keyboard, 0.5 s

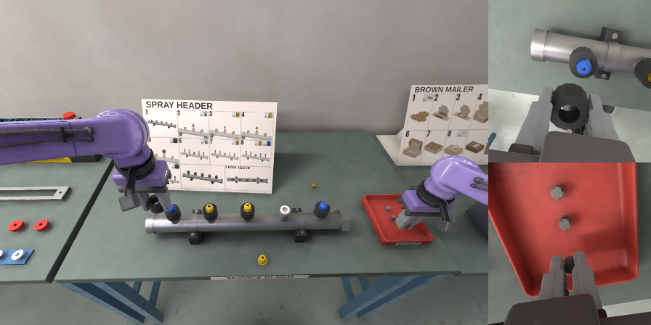R 455 573 319, 0 100 0, 100 0 -1, 11. L -205 441 295, 0 100 0, 100 0 0, 36. Base. Head 0 46. Camera 623, 0 72 70, 100 0 0

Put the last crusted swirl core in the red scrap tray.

R> d1 f13 x11 L> x36
